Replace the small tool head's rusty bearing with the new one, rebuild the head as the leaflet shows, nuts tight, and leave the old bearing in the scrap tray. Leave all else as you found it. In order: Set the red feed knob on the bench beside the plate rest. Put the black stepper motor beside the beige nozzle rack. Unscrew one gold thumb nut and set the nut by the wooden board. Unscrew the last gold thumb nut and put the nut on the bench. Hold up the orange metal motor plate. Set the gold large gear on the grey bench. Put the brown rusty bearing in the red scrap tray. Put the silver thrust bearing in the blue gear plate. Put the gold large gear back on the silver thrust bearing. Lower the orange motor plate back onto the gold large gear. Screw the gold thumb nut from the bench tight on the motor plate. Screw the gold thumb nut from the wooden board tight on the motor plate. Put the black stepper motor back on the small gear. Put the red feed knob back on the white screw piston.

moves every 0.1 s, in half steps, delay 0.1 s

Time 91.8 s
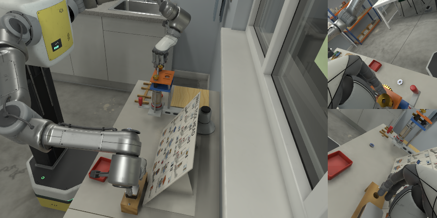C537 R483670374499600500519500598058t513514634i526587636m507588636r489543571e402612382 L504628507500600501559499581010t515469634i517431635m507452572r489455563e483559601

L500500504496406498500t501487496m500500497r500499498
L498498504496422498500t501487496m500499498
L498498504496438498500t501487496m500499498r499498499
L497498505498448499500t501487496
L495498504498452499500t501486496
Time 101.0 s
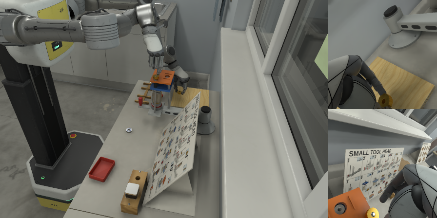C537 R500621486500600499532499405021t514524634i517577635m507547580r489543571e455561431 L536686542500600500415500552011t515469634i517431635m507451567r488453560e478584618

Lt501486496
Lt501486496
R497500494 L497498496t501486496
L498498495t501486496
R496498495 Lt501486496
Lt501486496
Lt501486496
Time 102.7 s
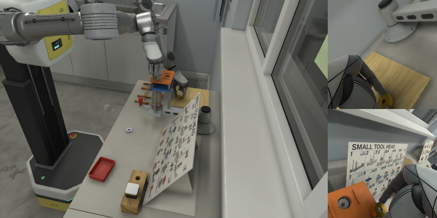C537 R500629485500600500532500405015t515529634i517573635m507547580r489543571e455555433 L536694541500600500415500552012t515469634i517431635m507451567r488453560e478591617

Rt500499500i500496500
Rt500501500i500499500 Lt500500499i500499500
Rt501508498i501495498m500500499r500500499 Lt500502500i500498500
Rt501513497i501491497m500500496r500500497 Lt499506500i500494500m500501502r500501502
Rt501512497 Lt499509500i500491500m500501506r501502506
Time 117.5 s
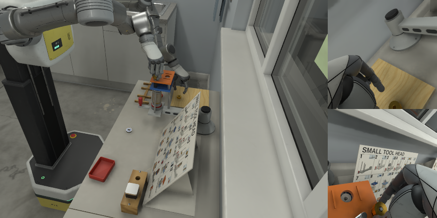C537 R500628485500600500554500416010t516532634i517570635m507547574r489544565e452544433 L536683541500600500415500552027t514480634i517419635m507453580r489456571e478582619

R497498496503384499500t501514496m500500497r500501497e451510399
R496498498503384499500t501514496m500500497r500501497
R496498498503382499500t501514496m500500497e441516406
R498498499503382499500t501514496m500501498r500501499
R496498498503382499500t501514496m500501498r500501499e450498441
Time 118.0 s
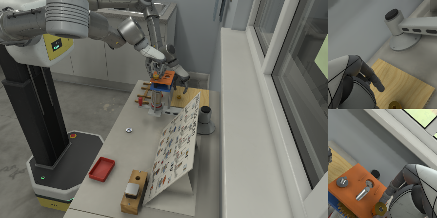C537 R500628485499600499600501503010t516532634i517570635m507547569r489545561e440545411 L536683541500600500415500552027t514480634i517419635m507453580r489456571e478582619

R496498498504390502500t501514496m500501499
R498498499504414500500t501514496m500501499e483456507
R499498502504440500500t500512497e497442532
R498498499503454499500t500513496
R500498500500456500500t500513496e511460540
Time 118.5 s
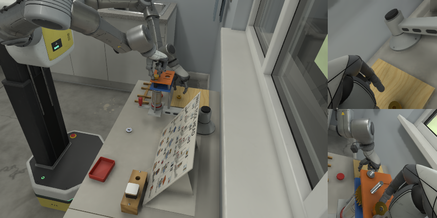C537 R500628485499600500569501572011t516533634i516570635m507549568r489546560e432537406 L536683541500600500415500552027t514480634i517419635m507453580r489456571e478582619

R500498500498456499500t500513496e514518503
R499498502500444500500t501513496e518590462
R498498499500430500500t501514496
R496498498501422503500t501515496
R496498500499408502500t501515496
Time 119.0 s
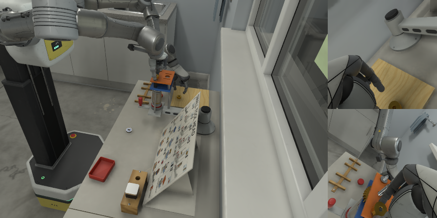C537 R500628485501600499525500597011t516532634i517570635m507549567r489546560e435545405 L536683541500600500415500552027t514480634i517419635m507453580r489456571e478582619

R497498501499392502500t501514497e560586545
R497498501501384503500t501514496
R497498501500384504500t501513496e570548594
R496498500498396504500t501514496
R496498500497414501500t500511497i501489497
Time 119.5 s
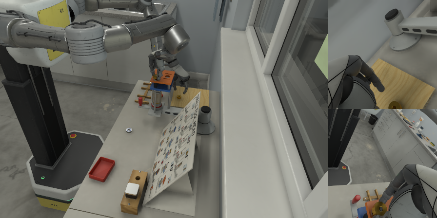C537 R500628485501600501435500576011t516532634i517570635m507549567r489546560e448564415 L536683541500600500415500552027t514480634i517419635m507453580r489456571e478582619

R496498500497446501500t500504499i500496499
R496498500497476501500t500501500i500501500
Rt500500499
R496498498497502501500t500500499i500501500
Ri500501500
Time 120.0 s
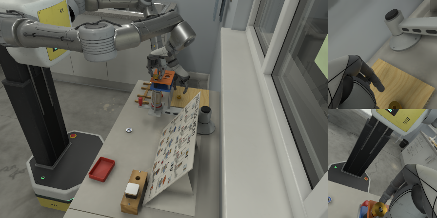C537 R500628485500600501414500552014t515530634i516571635m507549567r489546560e454567425 L536683541500600500415500552027t514480634i517419635m507453580r489456571e478582619

Rt500498500i500503500
hold
Ri500501500
R496498498500502500500t500498500m500499502r500499502
R496498498500520500500m500499506r500499505e496496491
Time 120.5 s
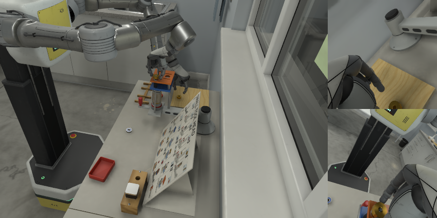C537 R500628485500600500415500553017t515528634i516574635m507549568r489546560e454567426 L536683541500600500415500552027t514480634i517419635m507453580r489456571e478582619

R496498498500546500500i500501500m500499506r500499506
R497498496500576500500m500500507r500499506
R497498496501600498500m499500506r500499505e451478422
R496498495501614498500m499500505r500499505
R495496497501616498500r500499503e437442430
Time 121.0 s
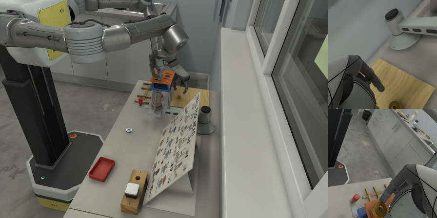C537 R500628485500600499459501591018t515527634i516575635m507547577r489544569e447564414 L536683541500600500415500552027t514480634i517419635m507453580r489456571e478582619

R496496498503608499500m500500502
R498496499502596496500
R497498501502584496500e468406508
R496498503502572496500t500499501
R497496501502560496500e487434525
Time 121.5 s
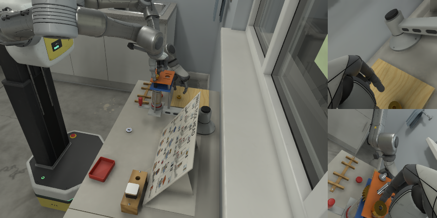C537 R500628485499600499544502590018t515527634i517575635m507547580r489543571e434544405 L536683541500600500415500552027t514480634i517419635m507453580r489456571e478582619

R493496501503552499500
R493500501503552499500
R495502497501572498500
R498500499501594498500
R500496500501610498500e535540519
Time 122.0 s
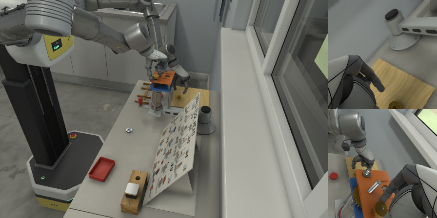C537 R500628485499600500586502552019t514526634i517575635m507547580r489543571e432541404 L536683541500600500415500552027t514480634i517419635m507453580r489456571e478582619

R498496504499616497500
R497498505499616497500e560496579
R496500503498616499500
R497500501497618501500e561486607
R497498501495616502500
